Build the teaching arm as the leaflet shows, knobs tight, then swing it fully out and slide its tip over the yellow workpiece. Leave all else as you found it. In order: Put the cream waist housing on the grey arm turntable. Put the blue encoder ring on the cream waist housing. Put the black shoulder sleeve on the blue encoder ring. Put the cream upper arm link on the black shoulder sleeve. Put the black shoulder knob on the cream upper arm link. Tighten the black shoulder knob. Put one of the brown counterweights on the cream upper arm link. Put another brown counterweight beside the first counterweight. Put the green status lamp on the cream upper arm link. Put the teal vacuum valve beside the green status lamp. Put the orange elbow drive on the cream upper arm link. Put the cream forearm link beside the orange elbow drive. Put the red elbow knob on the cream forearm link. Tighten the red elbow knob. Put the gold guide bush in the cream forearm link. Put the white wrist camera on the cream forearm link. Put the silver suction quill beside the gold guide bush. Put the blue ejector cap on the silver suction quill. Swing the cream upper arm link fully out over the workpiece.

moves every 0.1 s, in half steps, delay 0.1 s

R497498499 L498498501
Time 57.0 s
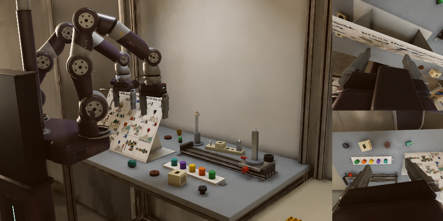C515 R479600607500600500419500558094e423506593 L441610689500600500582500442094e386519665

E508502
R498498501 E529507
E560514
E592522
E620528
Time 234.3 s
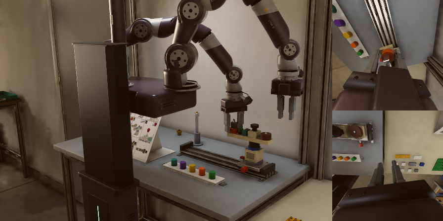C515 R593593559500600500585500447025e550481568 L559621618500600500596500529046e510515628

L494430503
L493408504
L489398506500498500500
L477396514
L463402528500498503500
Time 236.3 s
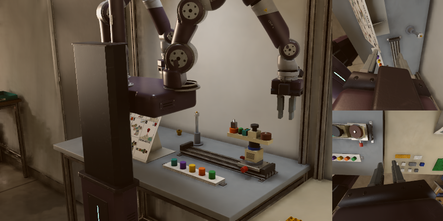C515 R593593559500600500585500447025e550481568 L494585669501600499592499540055e460468653

L399500563503494503503
L398500556501494504500
L398498550501494504500
L395498547503496503500
L392498544503496503503
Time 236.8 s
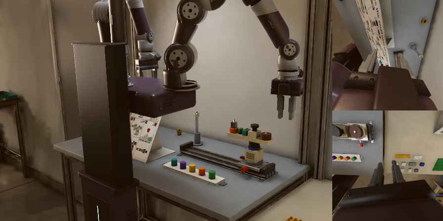C515 R593593559500600500585500447025e551481568 L468585685501600499589499545058e448467658

L392502544501494504500
L393508546501494504500
L395506547501494504500
L398498550503494506500
L398496547501494504500
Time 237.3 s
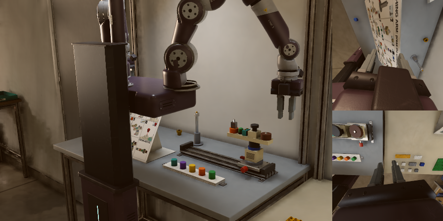C515 R593593559500600500585500447025e550481567 L439586697502600499587498550061e438468664

L396496543501496504504
L395496544501496504500
L393496546501494504497
L393500546500494503500
L396508546500496503500
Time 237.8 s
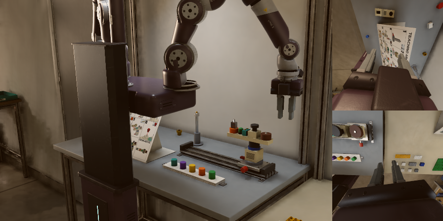C515 R593593559500600500585500447025e551481568 L412585710502600500584499554062e426471672

L403528542500496503500
L412550536500496503500
L430576526501496504500
L452596514501496504500
L474602508500496503500
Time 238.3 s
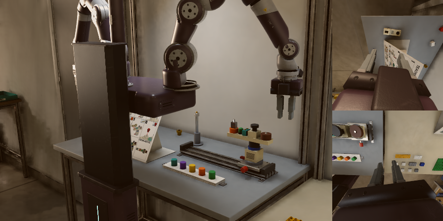C515 R592593559500600500585500447025e551481568 L387596720501600500582499557062e410483685

L490604504501496501500
L496604501503496503500
L496604501
L500602503501498501500
Re500502500 L500594503501496501500e480578534
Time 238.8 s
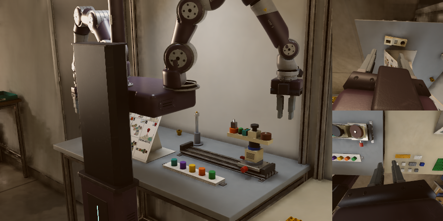C515 R592593559500600500585500447025e550481568 L383625722500600499580500560062e400505697

L500580500
L500566497
L501552496
L503540494
L501520496
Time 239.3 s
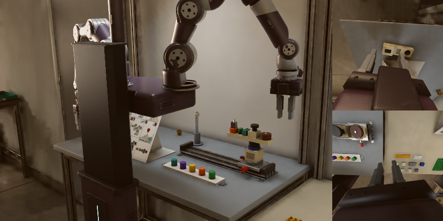C515 R592592559500600500585500447025e550481568 L383646722500600499579500561062e397522703

hold
hold
L501500499
L501502499500498500496
L504516496
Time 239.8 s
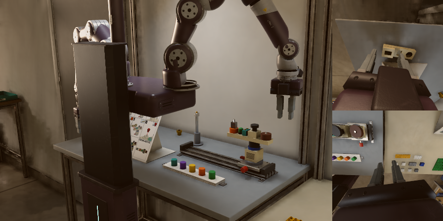C515 R592593559500600500585500447025e550481568 L384649722500600500579500561061e396525704

L507530493500498500500
L506532494
L503526497
L501516499
L501506499
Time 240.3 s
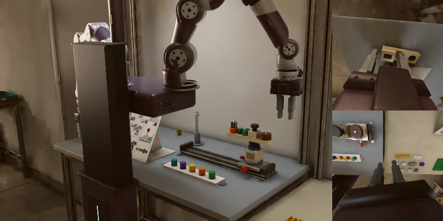C515 R592593559500600500585500447025e550481568 L385656721500600500578500562058e396531705

hold
L500498500500500500460
L500498500500500500460
L499498499500500500460
L500498497500500500490
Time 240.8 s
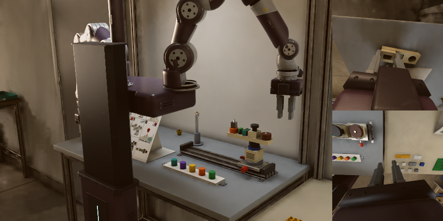C515 R592593559500600500585500447025e550481568 L385656721500600500578500562038e396532705

L501498499500500500490
L500496500500500500490
L499492499
L499478499
L500464497
L500460497
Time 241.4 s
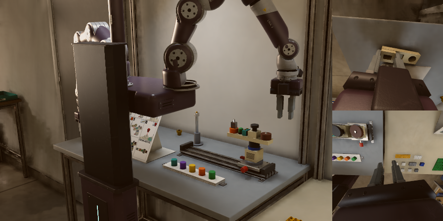C515 R592592559500600500585500447025e550481568 L385653721500600500578500562038e396530704

L503468497
L503482500
hold
hold
hold
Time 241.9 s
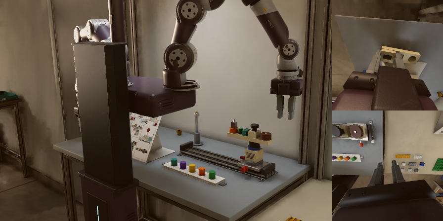C515 R592593559500600500585500447025e550481568 L385648721500600499578500562038e397524704

L500498497
hold
L500480497
L501448499
L499418499
